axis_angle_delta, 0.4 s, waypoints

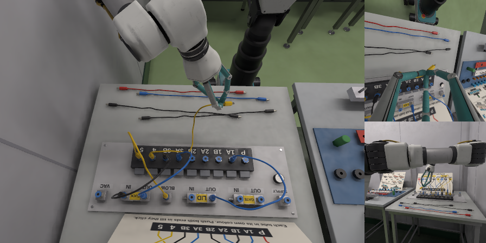R 470 -272 168, 5 38 -93, 50 79 35, 0, tips 0 -3 201, 2 5 200, -6 6 201. Base. Camera 762 -381 654, -43 0 -90, 3 100 -1

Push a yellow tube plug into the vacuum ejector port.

position: 0.2 -7.5 4.2; rotation: -0.72 -0.48 0.51 17.4; gripper: 0.7; thumb: 0.0 1.2 -0.4; index: -1.1 -1.0 -0.5; middle: 1.3 -1.1 -0.6
base: 0.0 0.0 0.0
